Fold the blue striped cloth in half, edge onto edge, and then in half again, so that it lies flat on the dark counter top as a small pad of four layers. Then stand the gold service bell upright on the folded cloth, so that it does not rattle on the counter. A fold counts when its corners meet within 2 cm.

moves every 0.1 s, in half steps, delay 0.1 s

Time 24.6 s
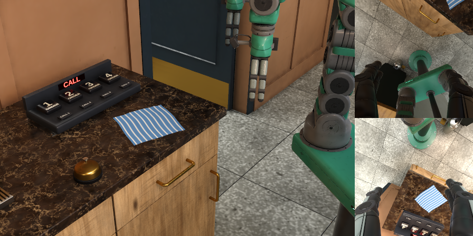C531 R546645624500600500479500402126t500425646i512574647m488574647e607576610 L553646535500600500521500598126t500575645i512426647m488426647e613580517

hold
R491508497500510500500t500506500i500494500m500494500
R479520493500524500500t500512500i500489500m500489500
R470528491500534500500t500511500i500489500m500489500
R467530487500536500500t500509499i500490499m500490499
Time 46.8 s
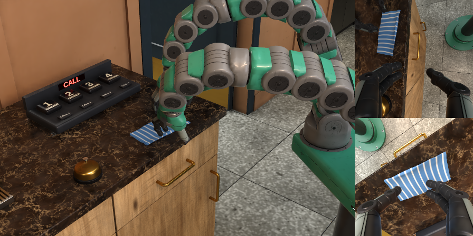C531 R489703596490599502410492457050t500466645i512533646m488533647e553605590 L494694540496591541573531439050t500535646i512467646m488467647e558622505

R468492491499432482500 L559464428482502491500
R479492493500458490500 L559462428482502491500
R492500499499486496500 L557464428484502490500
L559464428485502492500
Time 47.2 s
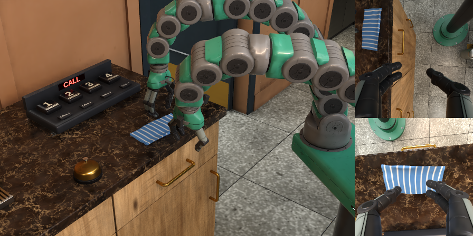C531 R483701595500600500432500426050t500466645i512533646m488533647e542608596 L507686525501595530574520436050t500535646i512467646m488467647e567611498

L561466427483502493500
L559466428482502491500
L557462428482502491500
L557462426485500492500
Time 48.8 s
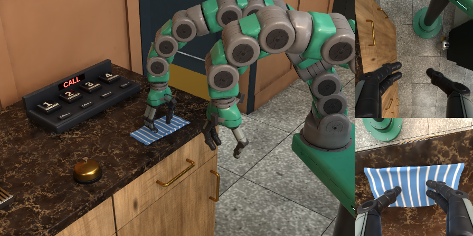C531 R483719597500600500427500432050t500466645i512533646m488533647e537616597 L529673497509599510574500432050t500535646i512467646m488467647e584597491

hold
hold
Rt500505500i500495500m500495500
R502502502
Rt500505500
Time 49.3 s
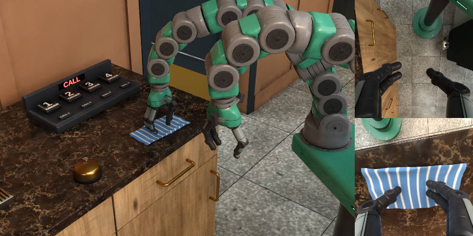C531 R483719597500600500427500432049t500466645i512532646m488532647e537617597 L529673497509599510574500432050t500535646i512467646m488467647e584597491

R502502502t500505500i500495500m500495500
R502502502t500505500m500495500
R503502504t500505500i500496500m500495500
Rt500505500i500496500m500495500
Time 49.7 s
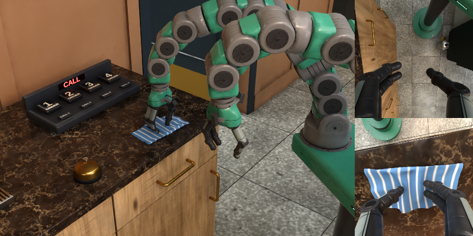C531 R483719597500600500427500432037t500472645i512527646m488527646e537617597 L529673497509599510574500432050t500535646i512467646m488467647e584597491

R502502502t500505500i500496500m500495500
R502502502t500505500i500496500m500495500
R502502502t500505500i500496500m500495500
R503502504t500505500i500496500m500495500
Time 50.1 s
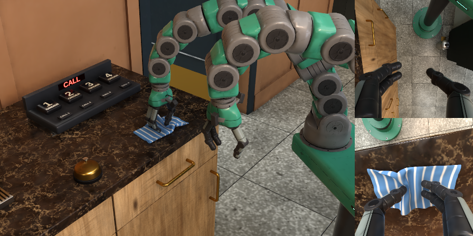C531 R483719598500600500427500432027t500478645i512522646m488522646e537616597 L529673497509599510574500432050t500535646i512467646m488467647e584597491

Rt500505500i500496500m500496500
R502502502t500505500i500496500m500496500
R504502501t500505500i500496500m500496500
Rt500505500i500496500m500496500
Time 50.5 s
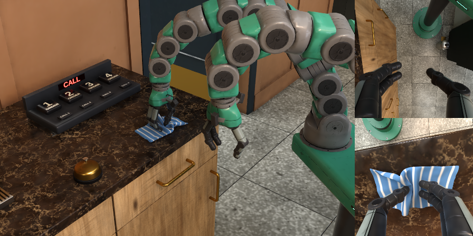C531 R484719598500600500427500432017t500483645i512518646m488517646e538616597 L529673497509599510574500432050t500535646i512467646m488467647e584597491

R502502502t500504500i500496500m500496500
R503502504t500504500i500496500m500496500
Rt500504500i500496500m500496500
Rt500504500i500496500m500495500
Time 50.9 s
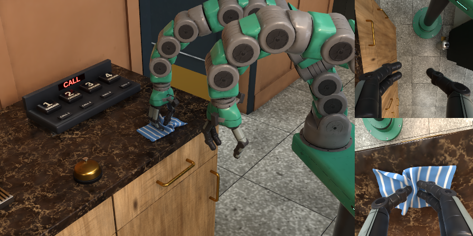C531 R484719599500600500427500432008t500489645i512514646m488513646e538616598 L529673497509599510574500432050t500535646i512467646m488467647e584597491

Rt500505500i500496500m500495500
Rt500501500i500495500m500494500
Rt500500499i500495500m500494499
Rt500500499i500494500m500493499
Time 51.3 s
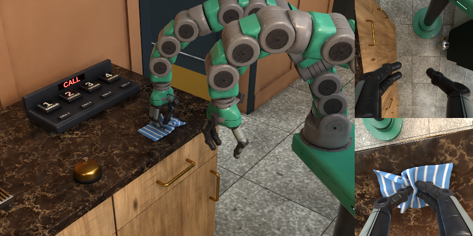C531 R485719599500600500427500432003t500490646i512510647m488510647e538616598 L529673497509599510574500432050t500535646i512467646m488467647e584597491

Ri500494499m500493499
R502498502i500494500
R502488500i500494499m500494499
R498476498i500498499m500498499
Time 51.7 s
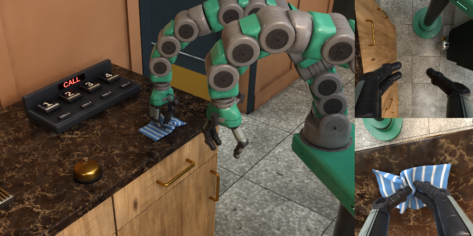C531 R485719599500600500427500432001t500487646i512506647m488505647e538616598 L529674497509599510574500432050t500535646i512467646m488467647e584597491

R495462495t500507498i500496498m500495498
R490452489t500511496i500493497m500493497
R479448483t500512495i500492496m500492496
R479456481
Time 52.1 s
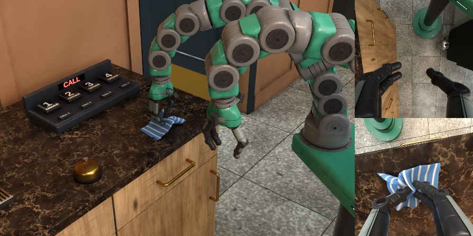C531 R483712598500600500427500432000t500488646i512505647m488504647e540613597 L529673497509599510574500432050t500535646i512467646m488467647e584597491

R486476488
R495494495
hold
hold
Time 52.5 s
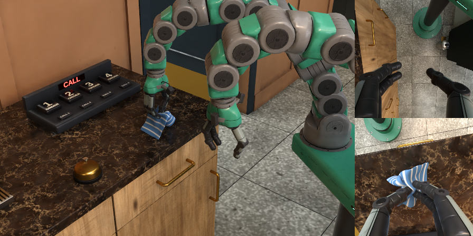C531 R480706595500600500427500432000t500488646i512505647m488504647e539611596 L529673497509599510574500432050t500535646i512467646m488467647e585597491

R500500500
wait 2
R510478509
R519458519
R531460529
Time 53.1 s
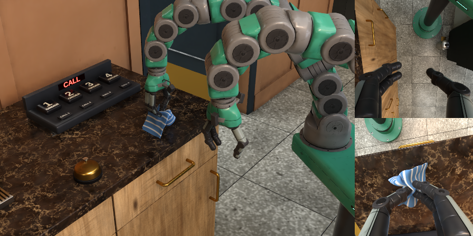C531 R482703596500600500427500432000t500488646i512505647m488504647e540610596 L529673497509599510574500432050t500535646i512467646m488467647e584597491

R538474536
R543486542
R543492542
R545494541e537482518
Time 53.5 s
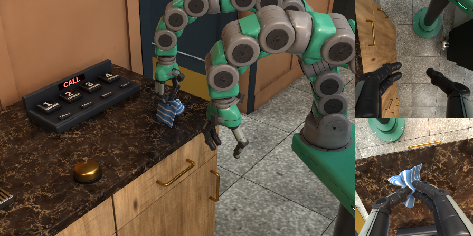C531 R490698604499600500427499432000t500488646i512505647m488504647e548604601 L529673497509599510574500432050t500535646i512467646m488467647e584597491

R543496540
R527498526
hold
hold
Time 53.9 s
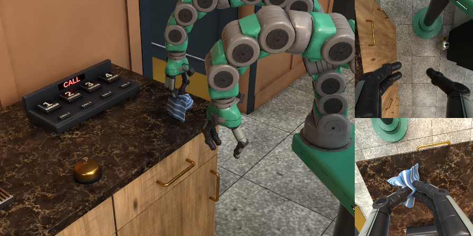C531 R498697611500600500427500432000t500488646i512505647m488504647e555601605 L529674497509599510574500432050t500535646i512467646m488467647e584597491

hold
hold
hold
hold
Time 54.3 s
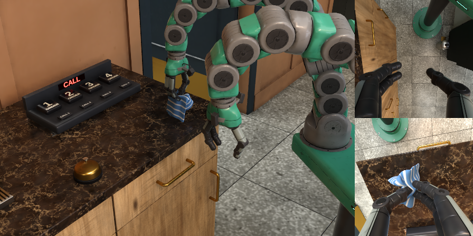C531 R498697611500600500427500432000t500488646i512505647m488504647e555601605 L529673497509599510574500432050t500535646i512467646m488467647e584597491

hold
hold
hold
hold
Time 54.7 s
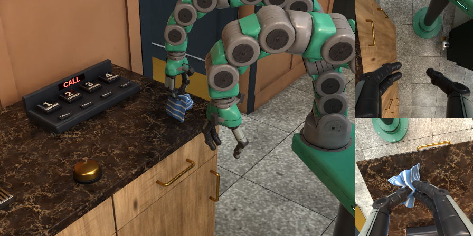C531 R498697611500600500427500432000t500488646i512505647m488504647e555601605 L529673497509599510574500432050t500535646i512467646m488467647e585597491

hold
hold
R489498506518488497500
R477498510534474495500
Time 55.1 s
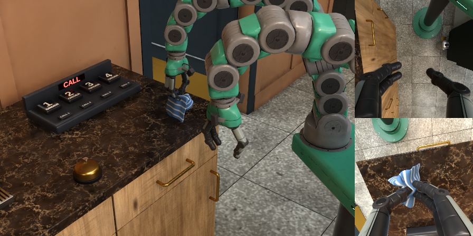C531 R497697611500600501427501431000t500488646i512505647m488504647e555601605 L529673497509599510574500432050t500535646i512467646m488467647e584597491

R471500511541466493500 L500500498
R474500512541466493500
R476500512541466493500
R476500512541466493500
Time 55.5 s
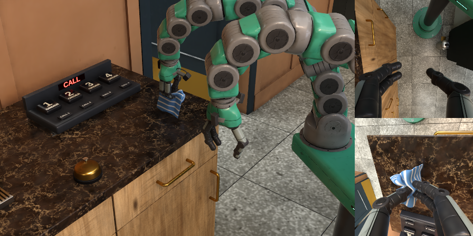C531 R492697614501595531446527420000t500488646i512504647m488504647e549605590 L529673497509599510574500432050t500535646i512467646m488467647e584597491

R476500512541468493500
R476500512541468493500
R476502514542466495500
R476502514542466495500
